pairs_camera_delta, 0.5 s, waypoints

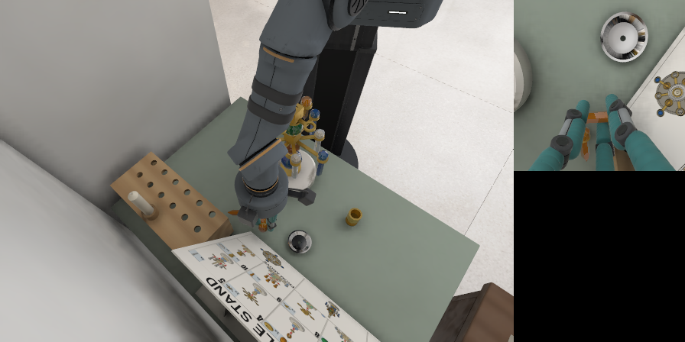R 21 120 695, 7 50 86, 54 71 -46, 25. Base. Camera 706, -7 -50 -86

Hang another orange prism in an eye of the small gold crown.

position x=+36 y=-1 z=-37 rotation rx=+1.4 ry=+8.4 rz=+14.0 grip=-5 | base forward=+0 left=+0 turn_left=+0.0
